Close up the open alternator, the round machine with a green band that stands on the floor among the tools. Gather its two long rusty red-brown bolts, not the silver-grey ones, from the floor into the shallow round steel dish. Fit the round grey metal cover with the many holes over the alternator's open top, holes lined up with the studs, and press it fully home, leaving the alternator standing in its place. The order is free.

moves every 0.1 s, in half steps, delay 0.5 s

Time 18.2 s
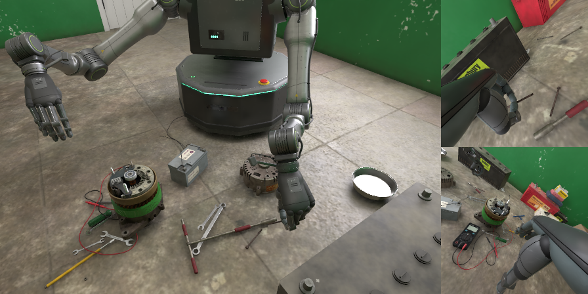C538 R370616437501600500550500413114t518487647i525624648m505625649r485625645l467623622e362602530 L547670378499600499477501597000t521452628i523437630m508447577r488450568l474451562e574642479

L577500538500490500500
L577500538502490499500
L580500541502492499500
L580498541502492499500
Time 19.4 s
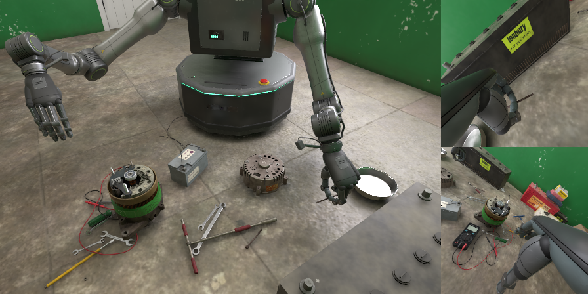C538 R370616437501600500550500413114t518487647i525624648m505625649r485625645l467623622e362602530 L588670398499600499461500592000t521452628i523437630m508447577r488450568l474451562e612645497

L577498538500492500500
L575498539500492500500
L574498539500494500500
L574498539500496500500
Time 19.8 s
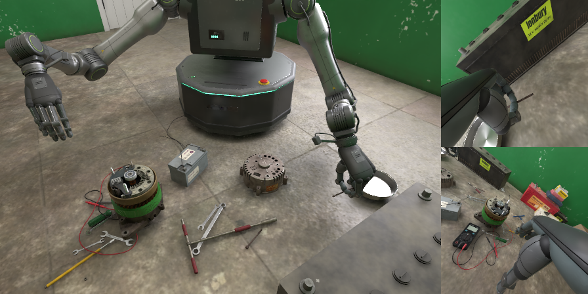C538 R370616437501600500550500413114t518487647i525624648m505625649r485625645l467623622e362602530 L601670404499600500457500590000t521452628i523437630m508447577r488450568l474451562e623642502

L573500537500496500500
L573508537500496500500
L573524537500496500500
L571540538500496500500
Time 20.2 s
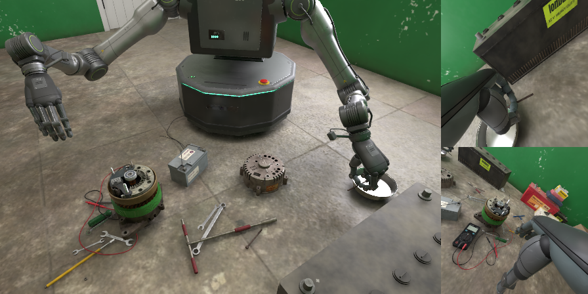C538 R370616437501600500550500413114t518487647i525624648m505625649r485625645l467623622e362602530 L617670412500600500452500588000t521452628i523437630m508447577r488450568l474451562e641634512

L553548529
L533548519500498500500
L513544508
L505542503
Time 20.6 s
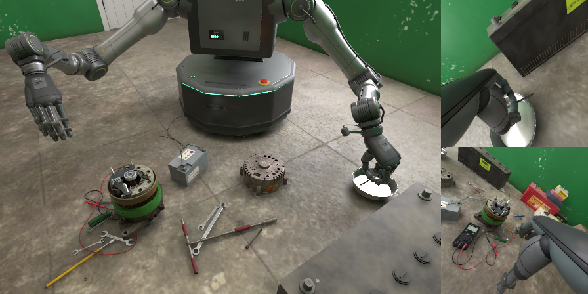C538 R370616437501600500550500413114t518487647i525624648m505625649r485625645l467623622e362602530 L630671418500600500450500587000t521452628i523437630m508447577r488450568l474451562e653625520

L501534502
L500528500
hold
L500506500
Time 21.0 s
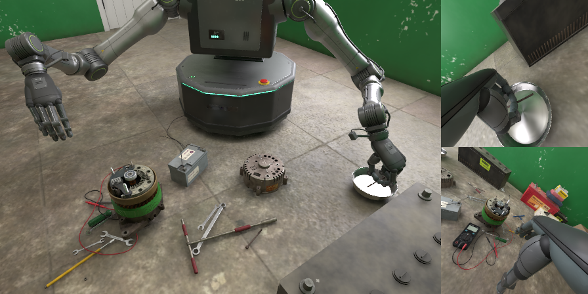C538 R370616437501600500550500413114t518487647i525624648m505625649r485625645l467623622e362602530 L637680422499600500449500586000t521452628i523437630m508447577r488450568l474451562e655625526

hold
hold
L500500500
L500504500t501497499i501504497
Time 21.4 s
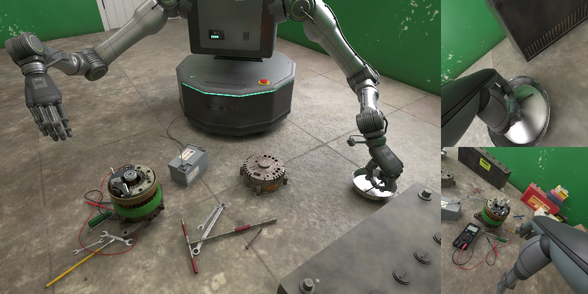C538 R370616437501600500550500413114t518487647i525624648m505625649r485625645l467623622e362602530 L637686422500600500449500586000t521452628i523437630m508447577r488450568l474451562e652628527

L500508500
L500510500
L500498500
hold
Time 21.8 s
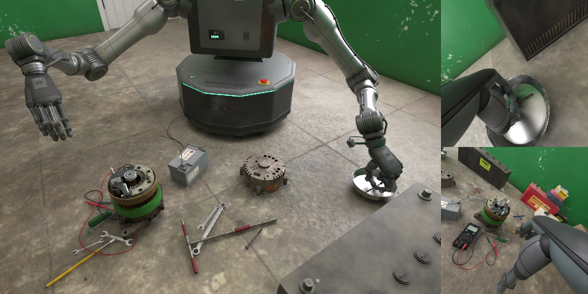C538 R370616437501600500550500413114t518487647i525624648m505625649r485625645l467623622e362602530 L637686422500600500449500586000t521452628i523437630m508447577r488450568l474451562e652628527

hold
hold
hold
hold
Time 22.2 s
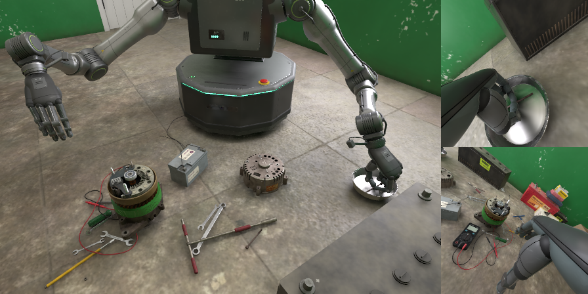C538 R370616437501600500550500413114t518487647i525624648m505625649r485625645l467623622e362602530 L637687422500600500449500586000t521452627i523437629m508447577r488450568l474451562e652629527

Lt500499500i500502499
Lt500499500i500501500
Lt500501500i500499500
hold
Lt500502500i500498500
Lt500502500i500498500
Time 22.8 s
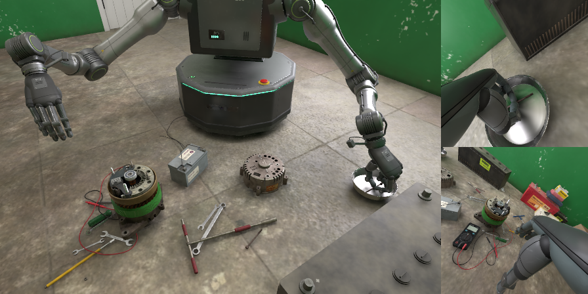C538 R370616437501600500550500413114t518487647i525624648m505625649r485625645l467623622e362602530 L637686422500600500449500586000t521452628i523437630m508447577r488450568l474451562e652628527

Lt500505500i500495500
Lt500508500i499492500m500501505r500501504l500501504
Lt500506500m500500507r500501505
Li499496500m500500507
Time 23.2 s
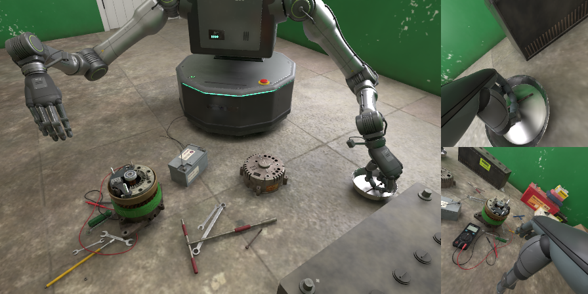C538 R370616437501600500550500413114t518487647i525624648m505625649r485625645l467623622e362602530 L637686422500600500449500586000t521453628i523435630m508447577r488450568l474451562e652628527

Li499499500m500500506r500500502l500500502
Lm500500505r500500502l500500502
Lr500500502
Lr500500502l501500502
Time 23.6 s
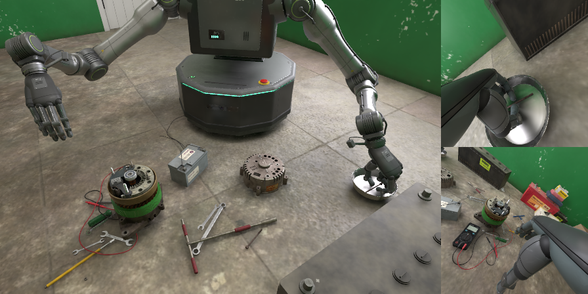C538 R370616437501600500550500413114t518487647i525624648m505625649r485625645l467623622e362602530 L637687422500600500449500586005t521461628i522428630m508448581r488451572l474452565e652628527

Lr500500502l501500502
Lr500500502
Lr500500502l500500502
Lr500501502l500501501
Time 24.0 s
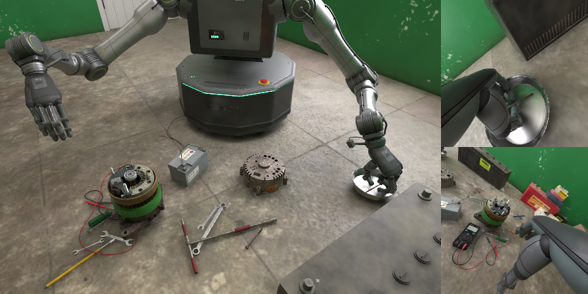C538 R370616437501600500550500413114t518487647i525624648m505625649r485625645l467623622e362602530 L637687422500600500449500586007t521462628i521427630m508448588r488451575l474452568e652628527

L500492500
L500480500l501501501
L500466500
L499454498
L489442493
L469432483500498500500
L447434473500496500500
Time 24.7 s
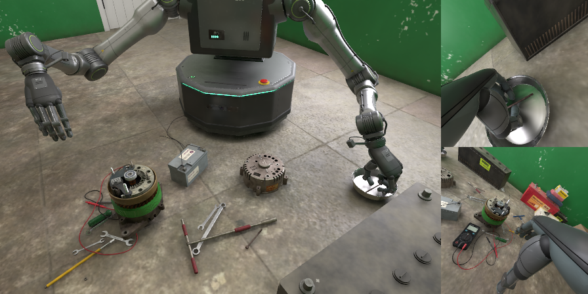C538 R370616437501600500550500413114t518487647i525624648m505625649r485625645l467623622e362602530 L637685422500600500449500586007t521462628i521427630m508448588r488452579l474454571e652628527

L430446464502494499500
L420466461502494499500
L418482459500494500500
L416492462500494500500
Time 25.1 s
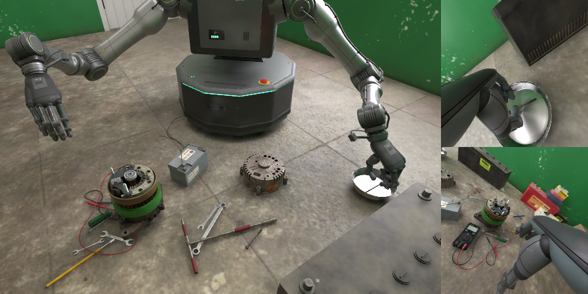C538 R370616437501600500550500413114t518487647i525624648m505625649r485625645l467623622e362602530 L635676421500600500449500586007t521462628i521427630m508448588r488452579l475454571e656624524

L414496462500494500500
L412498461500492500500
L412498461500492500500
L408498462500492500500
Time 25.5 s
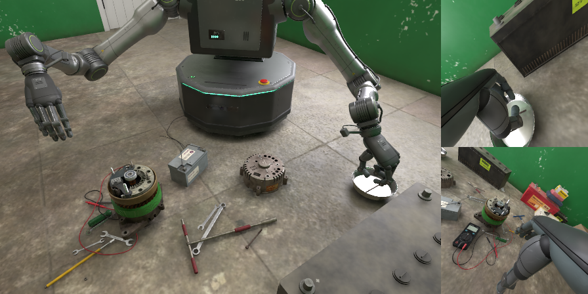C538 R370616437501600500550500413114t518487647i525624648m505625649r485625645l467623622e362602530 L622669415500600500446500584007t521462628i521427630m508448588r488452579l475454571e645631514

L406498461500492500500
L406500461500492500500
L406500461500492500500
L406500461499492498500
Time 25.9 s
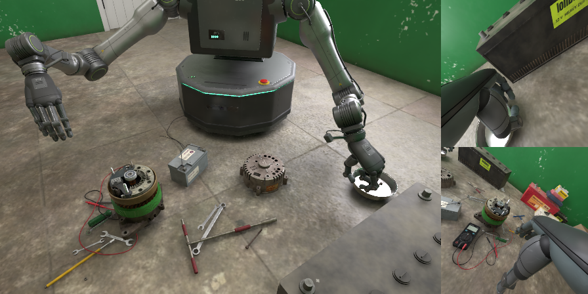C538 R370616437501600500550500413114t518487647i525624648m505625649r485625645l467623622e362602530 L607669408500600500442500581007t521462628i521427630m508448588r488452579l475454571e627641504

L405500459499492498500
L405500459500492500500
L404500462500490500500
L404500464500490500500
